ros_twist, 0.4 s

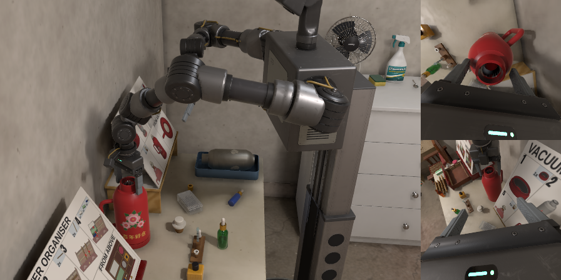R 468 -154 1220, 44 66 -61, 84 -55 1, 110. L 618 63 1080, 0 0 -100, 67 -74 0, 88. Base. Camera 525 1297 1955, -12 -86 -50, -99 13 1

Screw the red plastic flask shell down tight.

right_twist: {linear: {x: 0.000, y: 0.000, z: 0.000}, angular: {x: 0.00, y: 0.00, z: 0.00}}
right_gripper: {position: 0.110}
left_twist: {linear: {x: 0.003, y: 0.001, z: 0.040}, angular: {x: 0.00, y: 0.00, z: 0.90}}
left_gripper: {position: 0.088}
cmd_vel: {linear: {x: 0.000, y: 0.000}, angular: {z: 0.000}}
